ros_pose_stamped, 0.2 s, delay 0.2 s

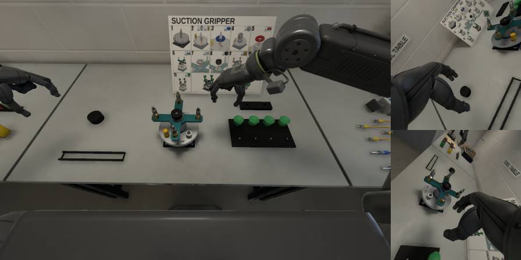R 425 -88 183, 1 0 -100, 36 93 0, 50, tips 13 8 104, 20 70 106, 5 71 106, -8 33 56, -18 33 50. L 380 399 222, 0 0 -100, -91 42 0, 64, tips 12 -1 105, 20 -78 105, 5 -78 105, -9 -34 56, -18 -33 50. Base. Head 0 57. Camera 122 1 493, 54 0 -84, 0 -100 0
right_pose: {position: {x: 0.4247, y: -0.0879, z: 0.1830}, orientation: {x: 0.185, y: 0.983, z: 0.001, w: 0.003}}
right_gripper: {position: 0.0501}
right_thumb: {thumb_x: 0.0125, thumb_y: 0.0077, thumb_z: 0.1042}
right_index: {index_x: 0.0195, index_y: 0.0700, index_z: 0.1055}
right_middle: {middle_x: 0.0049, middle_y: 0.0709, middle_z: 0.1057}
right_ring: {ring_x: -0.0081, ring_y: 0.0334, ring_z: 0.0558}
right_little: {little_x: -0.0181, little_y: 0.0329, little_z: 0.0500}
left_pose: {position: {x: 0.3804, y: 0.3993, z: 0.2220}, orientation: {x: 0.537, y: -0.843, z: 0.001, w: 0.001}}
left_gripper: {position: 0.0641}
left_thumb: {thumb_x: 0.0124, thumb_y: -0.0012, thumb_z: 0.1046}
left_index: {index_x: 0.0195, index_y: -0.0779, index_z: 0.1053}
left_middle: {middle_x: 0.0049, middle_y: -0.0778, middle_z: 0.1054}
left_ring: {ring_x: -0.0086, ring_y: -0.0341, ring_z: 0.0555}
left_little: {little_x: -0.0180, little_y: -0.0326, little_z: 0.0499}
base: {forward: 0.0000, left: 0.0000, turn_left: 0.000}
head: {pan: 0.001, tilt: 0.999}

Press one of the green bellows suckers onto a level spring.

right_pose: {position: {x: 0.4371, y: -0.1948, z: 0.1416}, orientation: {x: 0.273, y: 0.962, z: -0.003, w: 0.000}}
right_gripper: {position: 0.0500}
right_thumb: {thumb_x: 0.0123, thumb_y: 0.0076, thumb_z: 0.1042}
right_index: {index_x: 0.0200, index_y: 0.0697, index_z: 0.1055}
right_middle: {middle_x: 0.0049, middle_y: 0.0705, middle_z: 0.1057}
right_ring: {ring_x: -0.0081, ring_y: 0.0333, ring_z: 0.0558}
right_little: {little_x: -0.0179, little_y: 0.0330, little_z: 0.0501}
left_pose: {position: {x: 0.3804, y: 0.3994, z: 0.2219}, orientation: {x: 0.538, y: -0.843, z: 0.000, w: 0.001}}
left_gripper: {position: 0.0646}
left_thumb: {thumb_x: 0.0124, thumb_y: -0.0008, thumb_z: 0.1046}
left_index: {index_x: 0.0195, index_y: -0.0783, index_z: 0.1053}
left_middle: {middle_x: 0.0049, middle_y: -0.0776, middle_z: 0.1054}
left_ring: {ring_x: -0.0086, ring_y: -0.0341, ring_z: 0.0556}
left_little: {little_x: -0.0178, little_y: -0.0325, little_z: 0.0499}
base: {forward: 0.0000, left: -0.0001, turn_left: 0.000}
